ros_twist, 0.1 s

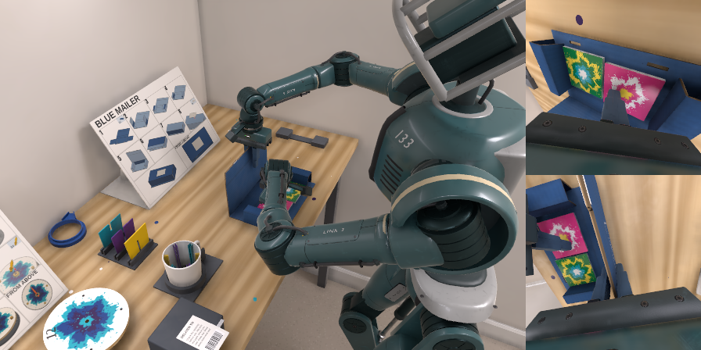R 491 -283 101, 0 0 -100, 97 -23 0, 12. L 405 -208 28, 12 -48 -87, 32 85 -42, 0. Base. Camera 225 749 869, 18 -77 -61, -98 -22 -1

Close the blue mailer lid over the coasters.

right_twist: {linear: {x: 0.000, y: 0.000, z: 0.000}, angular: {x: 0.00, y: 0.00, z: 0.00}}
right_gripper: {position: 0.000}
left_twist: {linear: {x: 0.000, y: 0.000, z: 0.000}, angular: {x: 0.00, y: 0.00, z: 0.00}}
left_gripper: {position: 0.000}
cmd_vel: {linear: {x: 0.000, y: 0.000}, angular: {z: 0.00}}
